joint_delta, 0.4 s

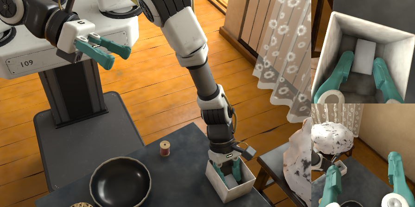R joints -24 -5 -1 140 143 33 0, 434 50 950, 70 66 -29, 70 -56 44, 72. L joints 0 74 -19 93 -43 -27 -134, 536 294 532, 54 0 -84, 1 -100 0, 29. Torso joints 480. Camera 854 -57 1277, -64 27 -72, 40 92 -1

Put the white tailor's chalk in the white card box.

L500504501496500501501515
